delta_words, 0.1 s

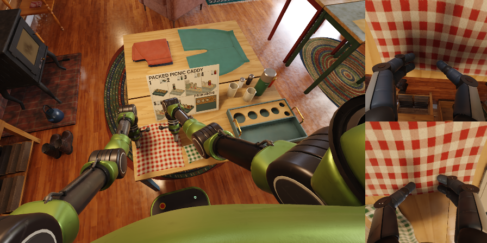R -48 952 406, -1 100 2, -19 -2 98, 43, tips 0 -30 145, 12 30 147, -12 30 147. L -260 952 367, 0 100 1, 19 1 -98, 43, tips 0 30 145, 12 -30 147, -12 -30 147. Base. Camera 1749, 0 89 46, 100 0 0

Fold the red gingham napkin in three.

R down 3 tipaway 0 close 8t500504501i500496500m500496500 L down 4 near 1 tipaway 0 close 8t500496501i500504500m500504500 B500500500
